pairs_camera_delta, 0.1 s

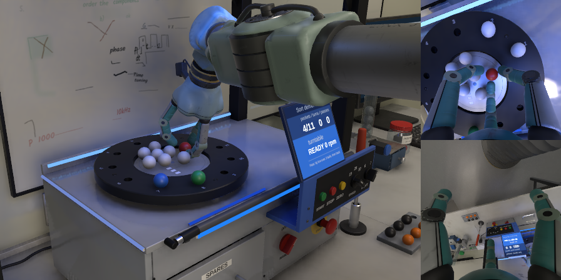R 468 -83 530, -1 94 35, -100 -2 2, 142, tips 0 -82 147, 71 41 147, -71 41 147. L -49 7 900, -26 76 59, 55 -39 74, 30, tips 0 23 146, 20 -11 146, -20 -12 146. Camera 376, 1 -93 -36

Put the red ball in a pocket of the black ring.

R: position x=+0 y=+0 z=+0 rotation rx=+0.0 ry=+0.0 rz=+0.1 | L: position x=+0 y=+0 z=+0 grip=-1 thumb thumb_x=+0 thumb_y=+0 thumb_z=+0 index index_x=+0 index_y=+0 index_z=+0 middle middle_x=+0 middle_y=+0 middle_z=+0
